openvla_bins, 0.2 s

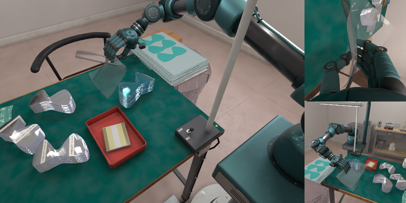R -176 -193 825, -69 72 3, -43 -38 -82, 1, tips 0 -14 144, 35 8 146, 12 6 147, -12 5 147, -35 5 146. Camera 559, -1 -70 -72

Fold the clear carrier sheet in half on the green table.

141 132 146 132 133 123 0 128 128 128 128 128 128 128 128 128 128 128 128 128 128 128
